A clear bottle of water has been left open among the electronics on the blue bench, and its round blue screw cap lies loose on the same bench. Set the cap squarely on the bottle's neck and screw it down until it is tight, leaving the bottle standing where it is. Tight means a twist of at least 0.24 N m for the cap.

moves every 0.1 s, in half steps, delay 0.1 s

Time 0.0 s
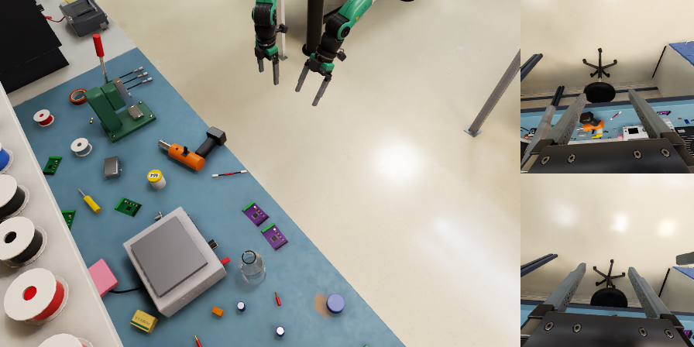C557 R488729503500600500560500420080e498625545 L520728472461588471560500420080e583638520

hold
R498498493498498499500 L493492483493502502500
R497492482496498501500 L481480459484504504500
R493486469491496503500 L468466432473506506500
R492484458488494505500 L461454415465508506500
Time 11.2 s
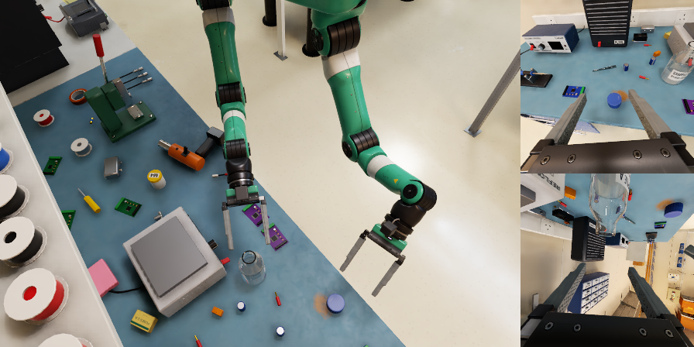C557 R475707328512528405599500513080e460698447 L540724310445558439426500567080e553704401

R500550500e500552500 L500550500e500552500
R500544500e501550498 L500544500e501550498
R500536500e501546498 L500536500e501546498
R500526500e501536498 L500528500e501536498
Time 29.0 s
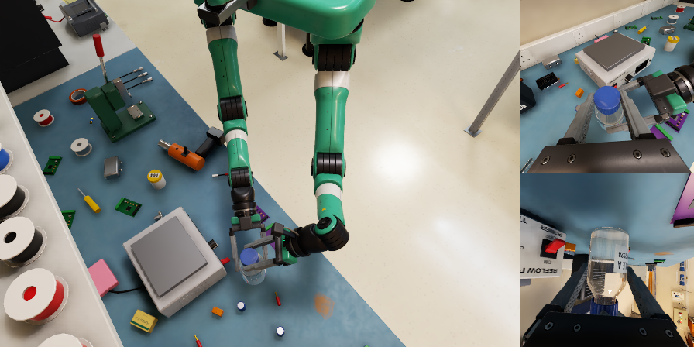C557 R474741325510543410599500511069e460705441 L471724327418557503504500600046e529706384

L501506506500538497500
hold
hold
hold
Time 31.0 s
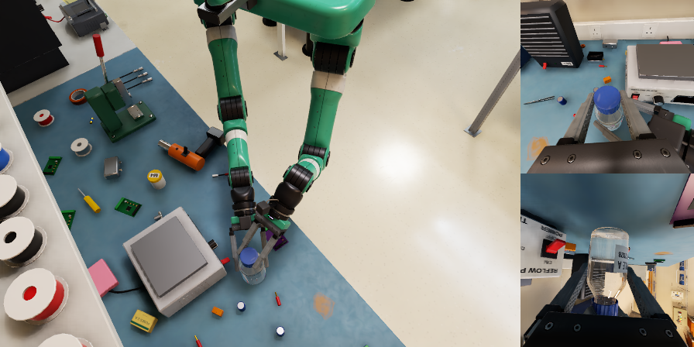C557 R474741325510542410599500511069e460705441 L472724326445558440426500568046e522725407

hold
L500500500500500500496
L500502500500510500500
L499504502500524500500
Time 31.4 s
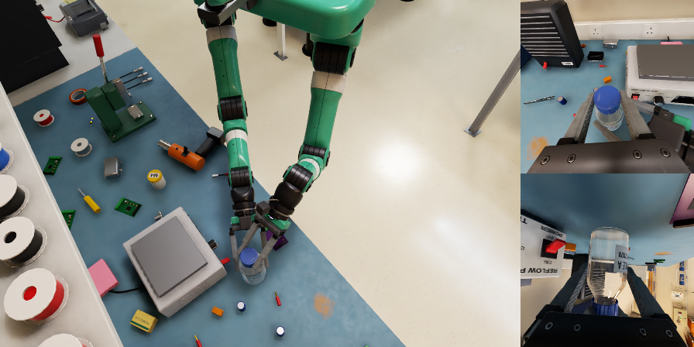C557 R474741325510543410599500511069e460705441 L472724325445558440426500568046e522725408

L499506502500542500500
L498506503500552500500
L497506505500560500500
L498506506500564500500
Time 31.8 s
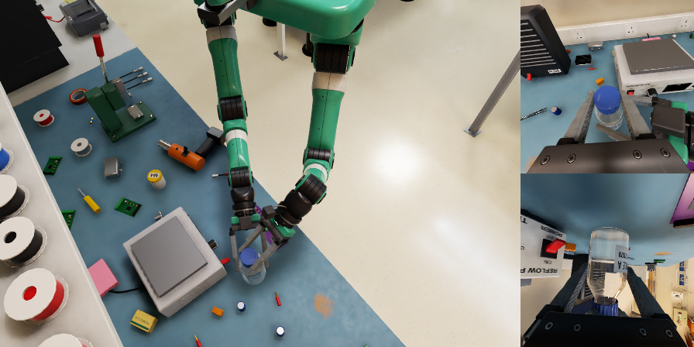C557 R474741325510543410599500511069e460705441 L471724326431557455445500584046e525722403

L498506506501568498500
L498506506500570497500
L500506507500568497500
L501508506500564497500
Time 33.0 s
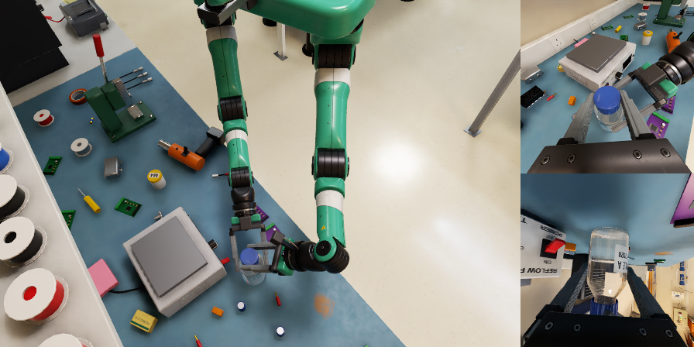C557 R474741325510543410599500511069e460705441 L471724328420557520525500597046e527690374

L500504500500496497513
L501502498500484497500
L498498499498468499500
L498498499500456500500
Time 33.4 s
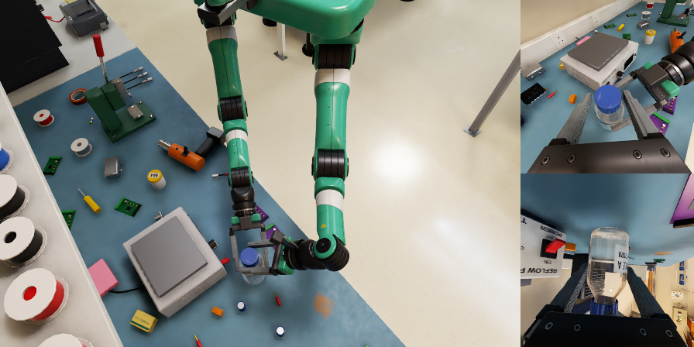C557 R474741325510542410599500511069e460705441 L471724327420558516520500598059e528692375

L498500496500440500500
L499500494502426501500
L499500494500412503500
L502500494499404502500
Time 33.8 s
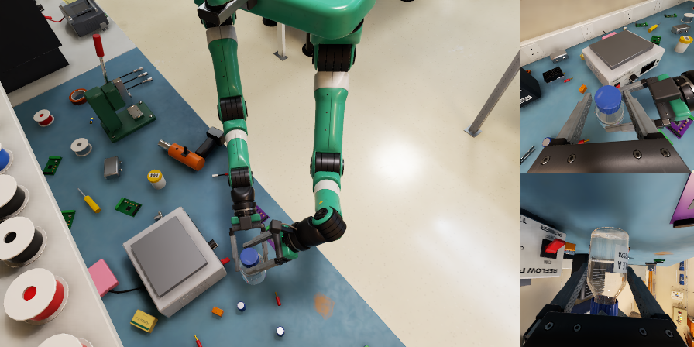C557 R474741325510542410599500511069e460705441 L471724327420558486482500598059e528710387

L502498494499406502500
L505496493499414502484
L503496495499436502500
hold
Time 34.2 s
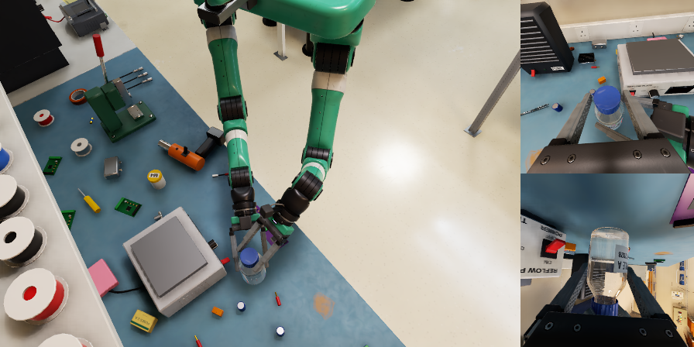C557 R474741325510542410599500511069e460705441 L472724326439558446433500574059e524723404

L501500498
hold
hold
L500502500500500500496
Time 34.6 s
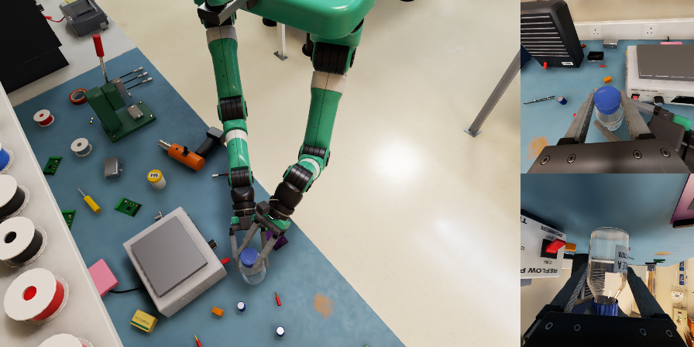C557 R474741325510542410599500511069e460705441 L472724326445558440426500568045e522725408

L500504500500510500500
L499506502500524500500
L498508503500542500500
L498508503500552500500
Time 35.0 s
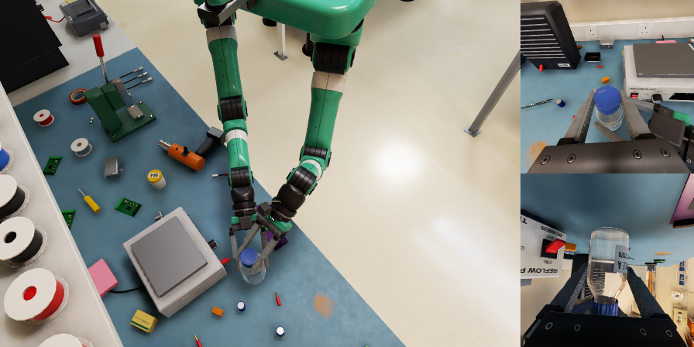C557 R474741325510543410599500511069e460705441 L472724326440557445432500573045e523724406

L497508505500560500500
L498508506500566500500
L498508506501568498500
L498508506501570498500
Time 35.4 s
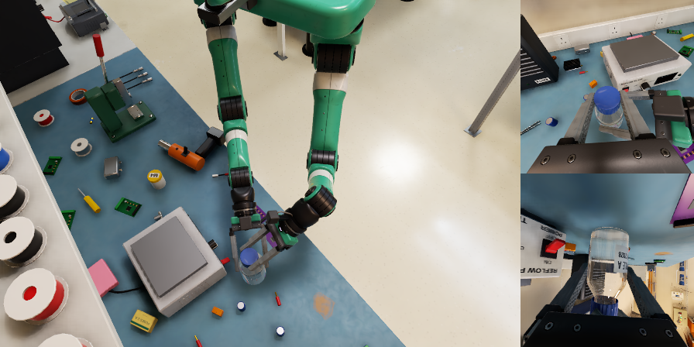C557 R474741325510543410599500511069e460705441 L471724326423557470463500593045e527719398

L498508506500566497500
L500508507500564497500
L501508506500558497500
L501508506500554497500
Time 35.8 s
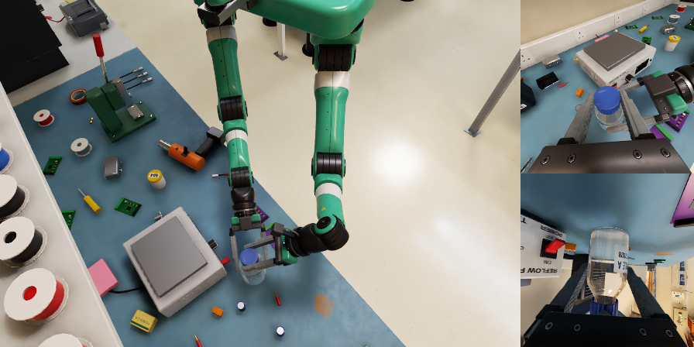C557 R474741325510543410599500511069e460705441 L471724327418557506508500600045e528702381

L501508506500538497500
L502508504500522497500
hold
hold
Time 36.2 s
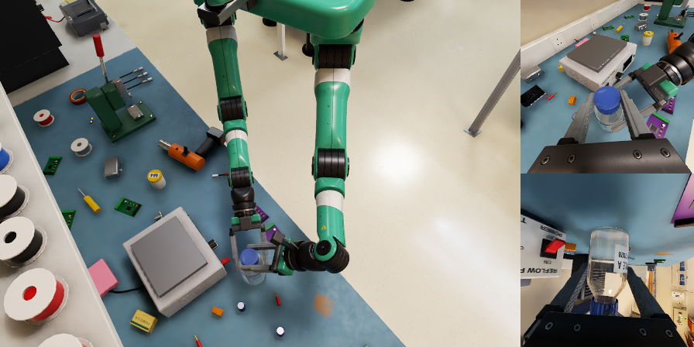C557 R474741325510543410599500511069e460705441 L471724328420557520525500597045e528690374

hold
L500508503500500497514
L500506503500500497513
L502506501500496497500
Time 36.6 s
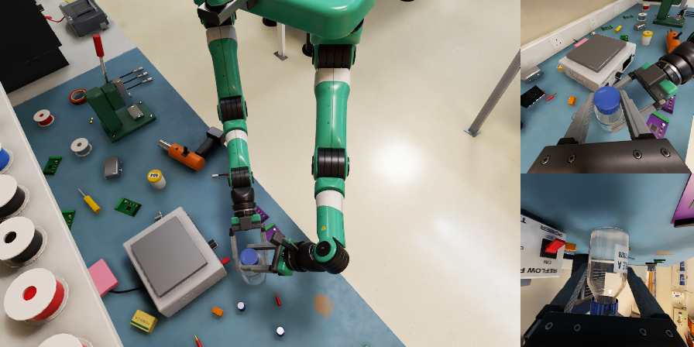C557 R474741325510543410599500511069e460705441 L471724328420557521525500597048e527689374

L498498499500484500500
L498496496500468500500
L500496497500454500500
L500498497500440500500
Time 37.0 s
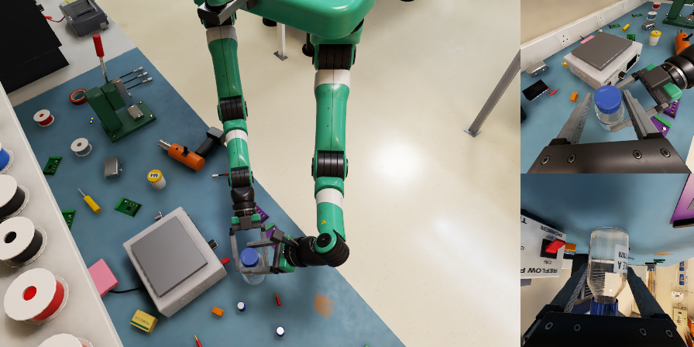C557 R474741325510542410599500511069e460705441 L471724327419558511513500599058e528696377

L499500494500426500500
L499500494499414502500
L500500493499404502500
L503498492499406502500
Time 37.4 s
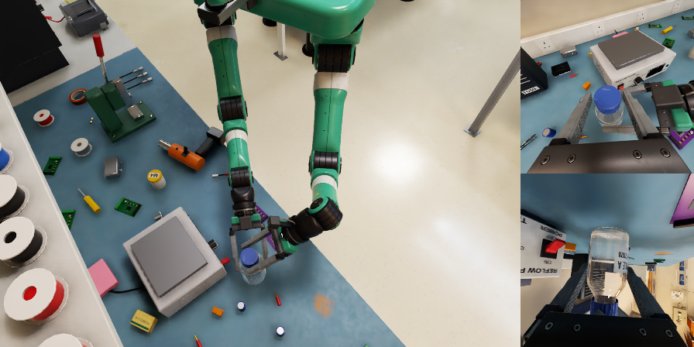C557 R474741325510542410599500511069e460705441 L471724326425558468461500592058e527718397

L505498493499414502484
L505498496499436502500
L504498498499464502500
L501500498
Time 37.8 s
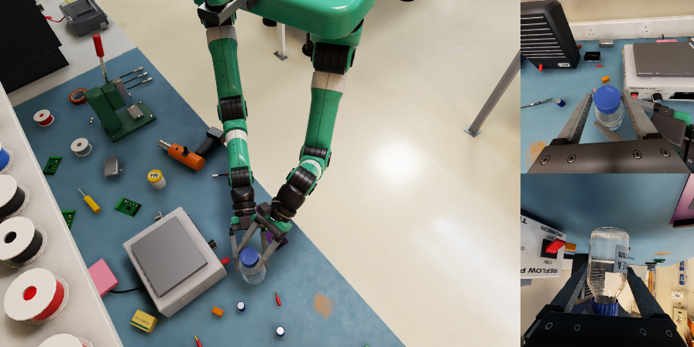C557 R474741325510542410599500511069e460705441 L472724326443558441428500569050e523724407

hold
hold
L500502500500500500496
L500502500500510500500
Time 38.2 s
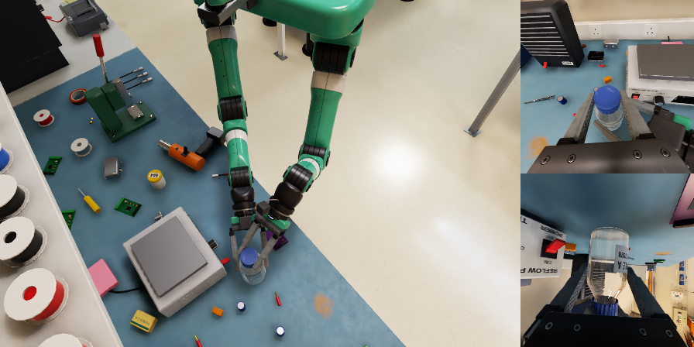C557 R474741325510543410599500511069e460705441 L472724326445558440426500567046e522725408

L499504502500526500500
L497506500500542500500
L496508502500552500500
L498506503500560500500
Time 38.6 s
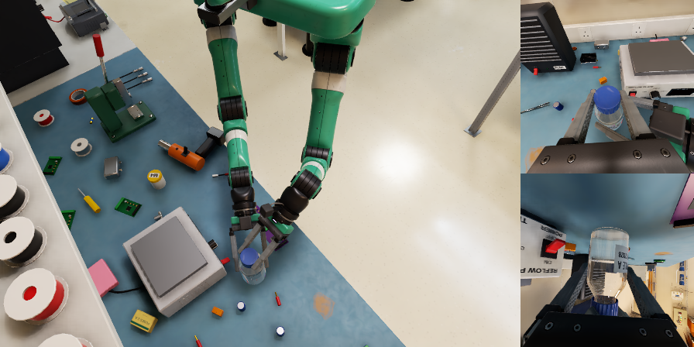C557 R474741325510543410599500511069e460705441 L472724326435557449438500579046e524724405

L498506506500566500500
L498508506501568498500
L498508506500568497500
L498508506500566497500
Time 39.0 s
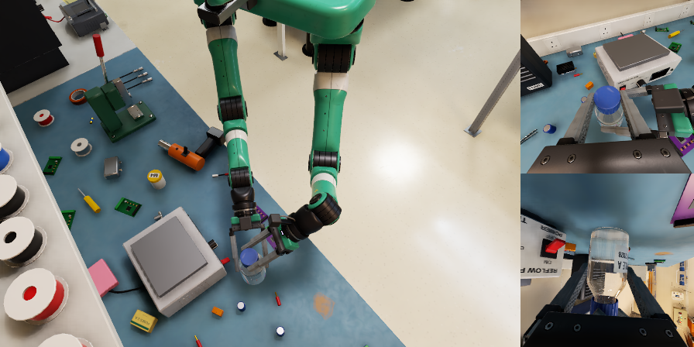C557 R474741325510543410599500511069e460705441 L471724326421557478473500596046e528717395

L500508507500564497500
L501508506500560497500
L501508506500554497500
L501508506500538497500
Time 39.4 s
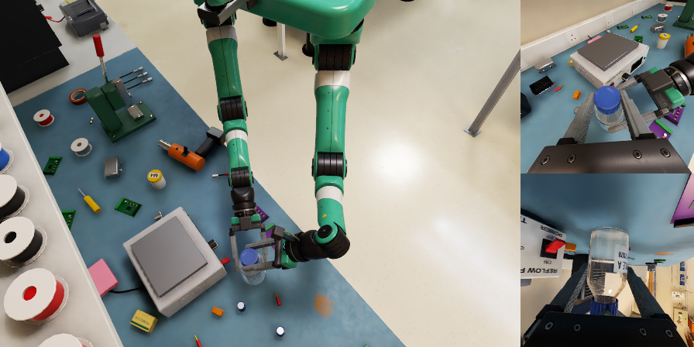C557 R474741325510543410599500511069e460705441 L471724327419557513516500599046e528697378

L500506503500520497500
L500506503
hold
hold
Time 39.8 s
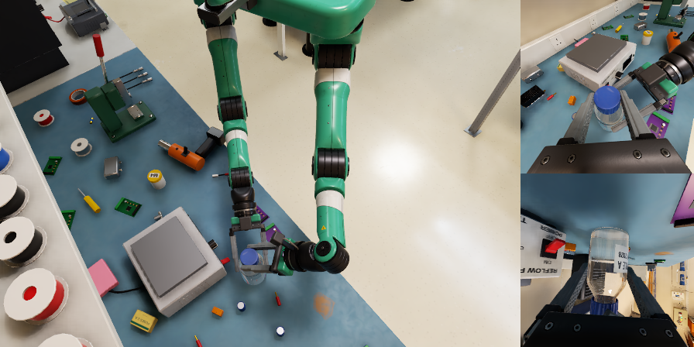C557 R474741325510543410599500511069e460705441 L471724328420557520525500597046e528690374

L500506503501500498514
L500504500501498498513
L500504500500484497500
L498502499498468499500
L498498499500454500500
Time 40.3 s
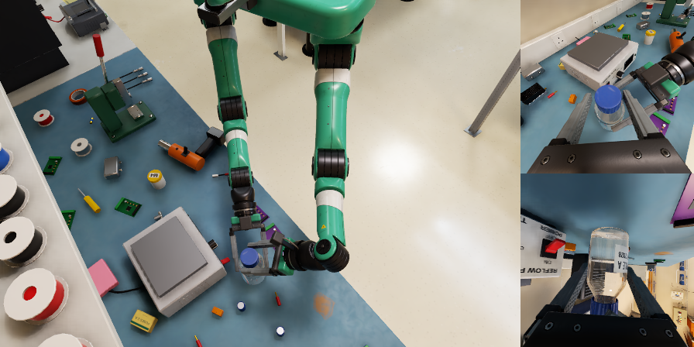C557 R474741325510542410599500511069e460705441 L471725327420558516520500598059e528691375

L500498497500440500500
L499498494500426500500
L499500494500414500500
L501500496500406503500
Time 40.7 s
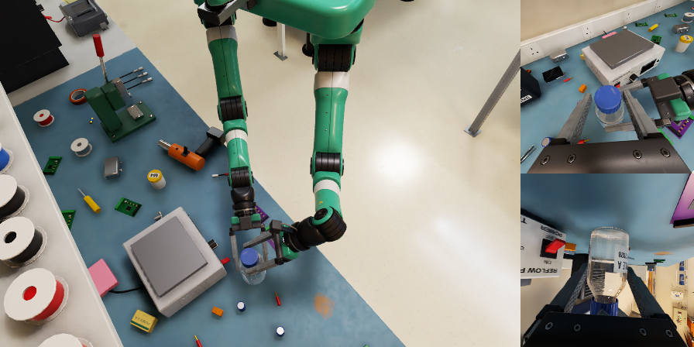C557 R474741325510542410599500511069e460705441 L471725327420559485482500598059e528710387

L503498492500406503500
L505498493499412502484
L503496495499436502500
L503498500499464502500
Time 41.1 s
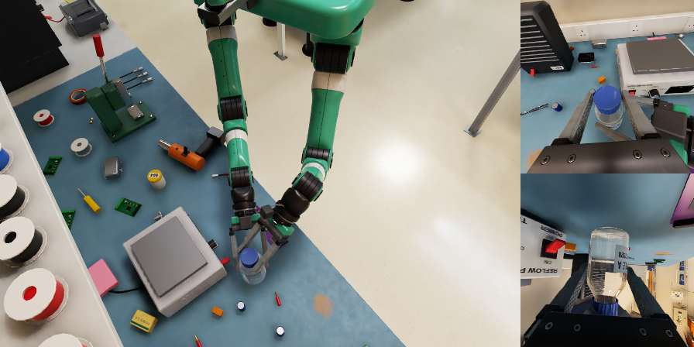C557 R474741325510542410599500511069e460705441 L472724326440558446433500574048e524723404

L503500500
L501500498
L501500498500500500495
L500502500
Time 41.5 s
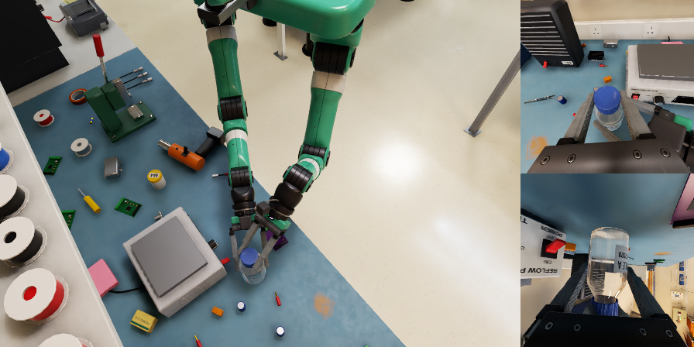C557 R474741325510542410599500511069e460705441 L472724326445558440426500567046e522725408

L500502500500510500500
L499504502500526500500
L499506502500542500500
L498506503500554500500
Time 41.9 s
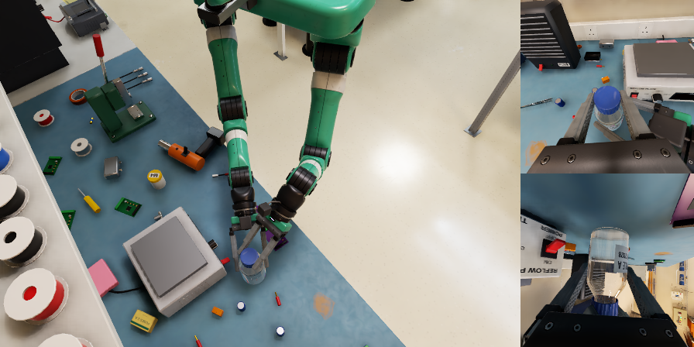C557 R474741325510543410599500511069e460705441 L472724326440558445432500574046e523724407

L498506503500560500500
L498506506500566500500
L498506506501568498500
L498508506500568497500
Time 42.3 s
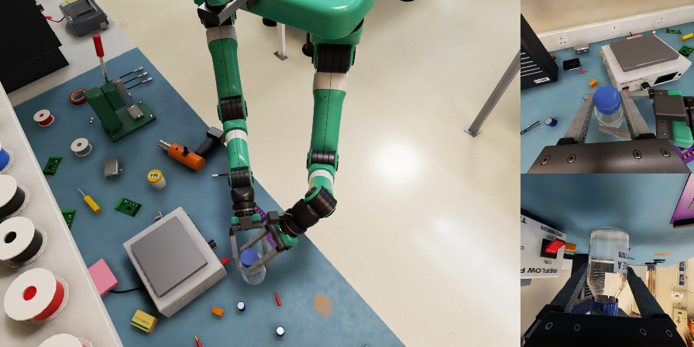C557 R474741325510543410599500511069e460705441 L471724326422557474469500595046e528717395

L500508507500566497500
L501508506500564497500
L501508506500560497500
L502506504500552497500
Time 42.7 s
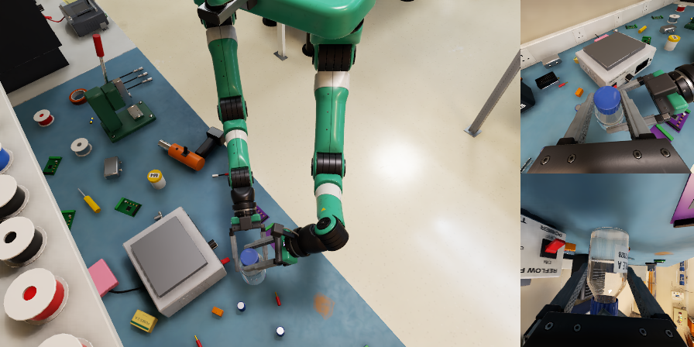C557 R474741325510543410599500511069e460705441 L471724327418557503504500600046e529706384

L502506504498538499500
L502506504
hold
hold
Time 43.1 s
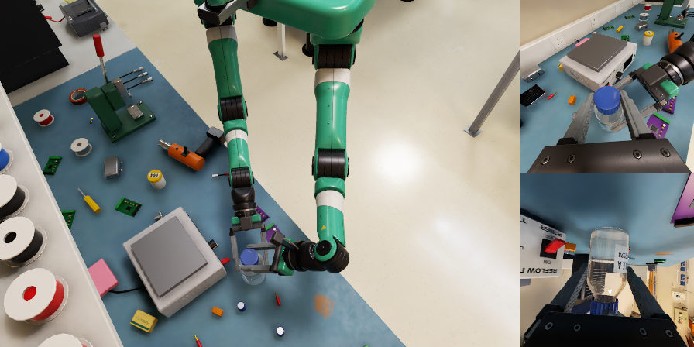C557 R474741325510543410599500511069e460705441 L471724328420557520524500597046e528691374

L502506501500502497514
L502504501500502497513
L502504501500500497500
L500502500498486499500
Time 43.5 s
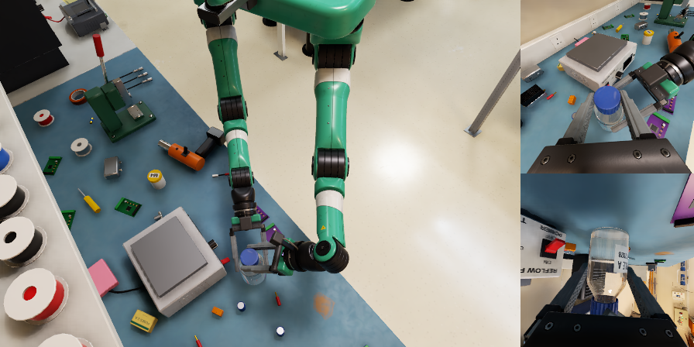C557 R474741325510542410599500511069e460705441 L471725328420557520524500597054e527690374

L498498499500470500500
L498498499500456500500
L500498497500442500500
L499500494500428500500
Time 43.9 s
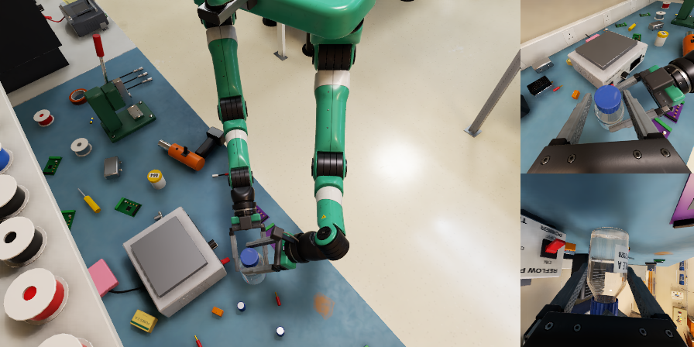C557 R474741325510542410599500511069e460705441 L471725327419558505506500600059e528701380

L499500494500416500500
L499500494500406503500
L502498494499406502500
L503498495499412502500
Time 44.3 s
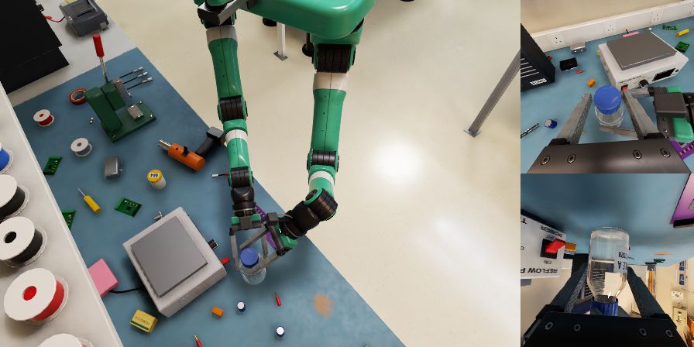C557 R474741325510542410599500511069e460705441 L471725326427558464456500590059e527718396

L505496496499434502484
L502498497499462502500
L502500497
hold
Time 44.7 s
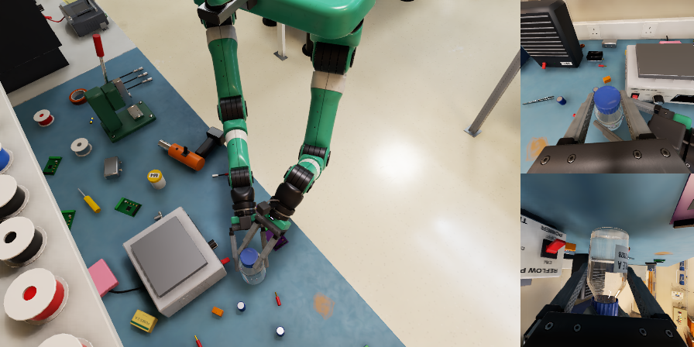C557 R474741325510542410599500511069e460705441 L472724326444558440427500568046e522725408

hold
L500504500500498500496
L500504500500506500500
L499506502500522500500
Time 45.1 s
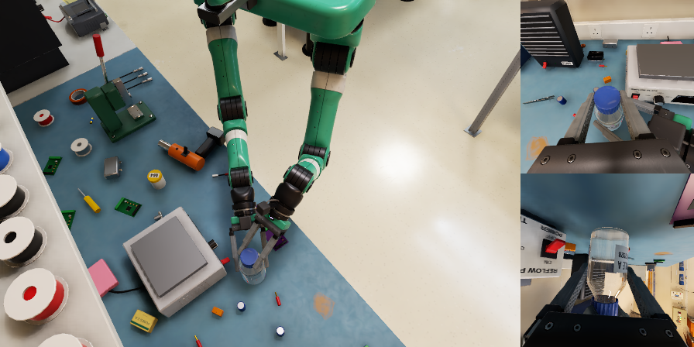C557 R474741325510542410599500512069e460705441 L472724326445557440426500568045e522725408

L499508502500540500500
L498508503500552500500
L498508503501554498500
L498508503500552497500
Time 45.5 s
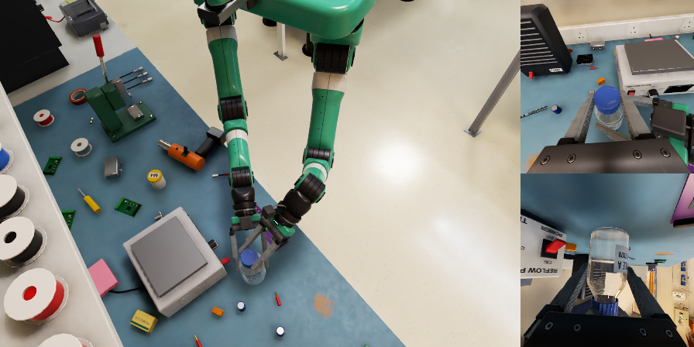C557 R474741325509543410599500510069e460705441 L471724326430557456446500584045e526722402

L499508504500542497500
L499508504500526497500
hold
hold
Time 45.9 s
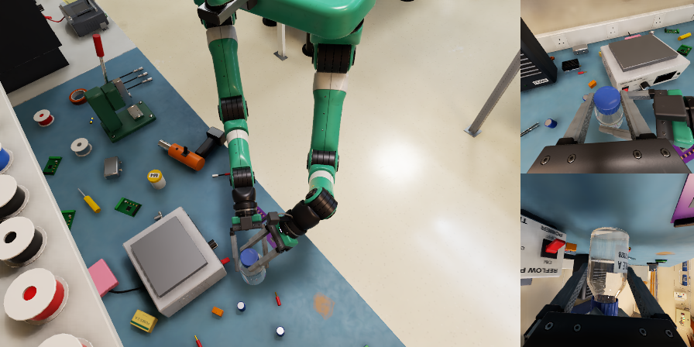C557 R473741325508542410600500509069e460705441 L471724326424557468461500592046e527719397

L503506502501506498500
hold
hold
hold
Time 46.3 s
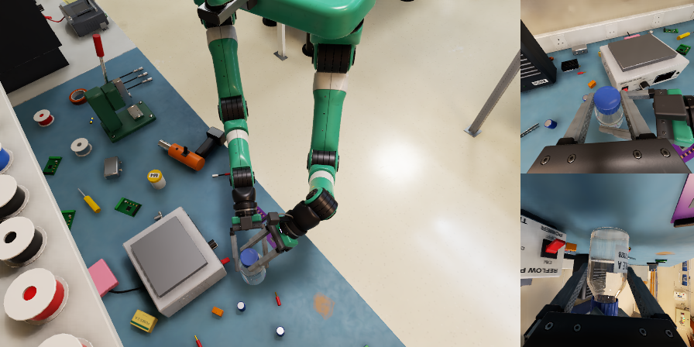C557 R473741325508542410600500509069e460705441 L471724326424557468461500592046e527719397

R500500503500496500514 L502506501501504498526
hold
hold
R502500501 L500504503
R501500498
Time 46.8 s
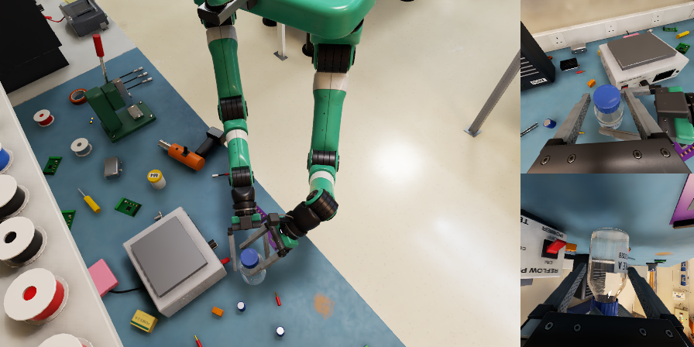C557 R473741325509543410599500510080e460705441 L471725326424557469462500593071e527718397

hold
hold
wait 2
R500494500 L500494500
R500482500e500484500 L500482500e500484500
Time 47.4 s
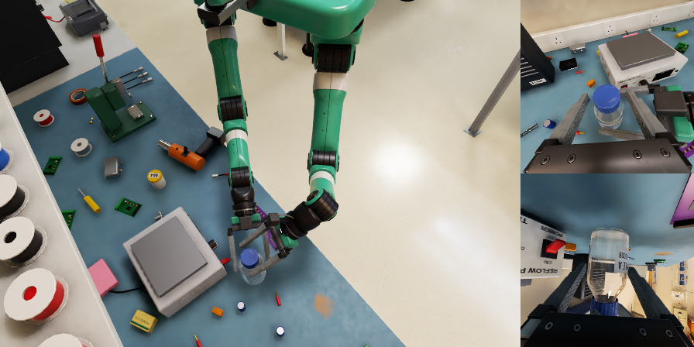C557 R474741325510542410599500511080e460705441 L471725326424558470463500593072e527718397

R500468500e500468500 L500468500e500468500
R500452500e500452500 L500454500e500452500
R500444500e499450502 L500444500e500448497
R500438500e499452502 L500438500e500446497
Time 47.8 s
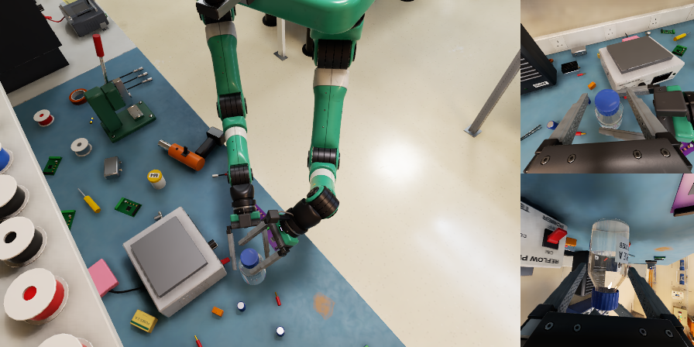C557 R474734325510542410599500511080e460699441 L471719326424558470463500593072e527711396

R500442500e499452502 L500442500e500448497
R500448500e500450500 L500448500e500450500
R500450500e500450500 L500450500e500450500
R500452500e500450500 L500452500e500450500
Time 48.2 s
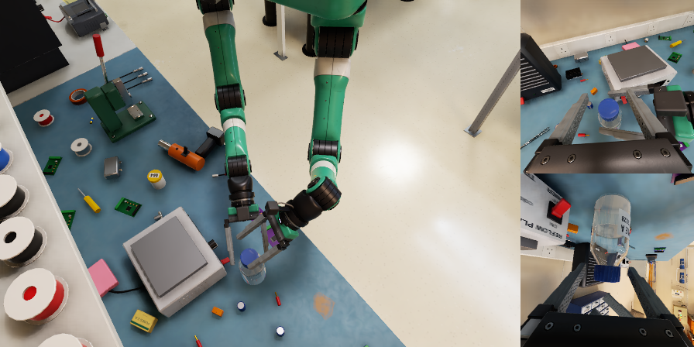C557 R474725325510542410599500511080e460692441 L471710326424558470463500593072e527704396

R500450500e500450500 L500452500e500450500
R500450500e500450500 L500450500e500450500
R500450500e500450500 L500450500e500450500
R500452500e500450500 L500450500e500450500
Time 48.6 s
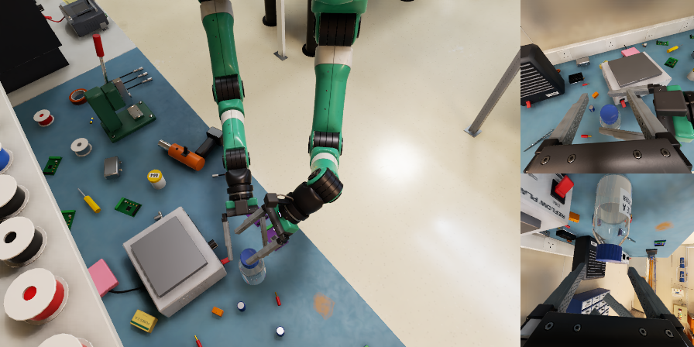C557 R474716325510542410599500511080e460683441 L471701326424558470463500593072e527695396

R500452500e500450500 L500452500e500450503
R500452500e500450500 L500452500e500450503
R500452500e500450500 L500452500e500450500
R500450500e500450500 L500450500e500450500
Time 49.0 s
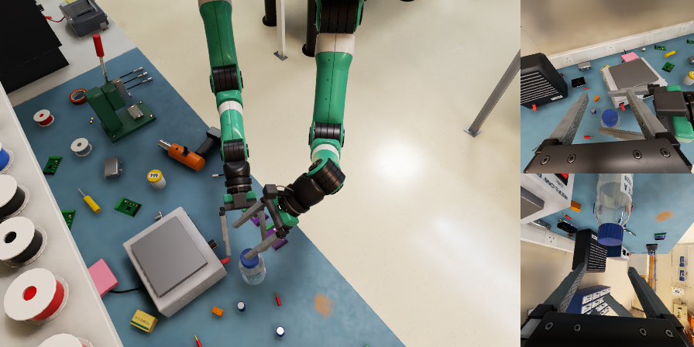C557 R474708325510542410599500511080e460675441 L471692326424558470463500593072e527687396

R500454500e500450500 L500454500e500450503
R500462500e498448499 L500462500e501454506
R500476500e498460499 L500476500e501466506
L500488500
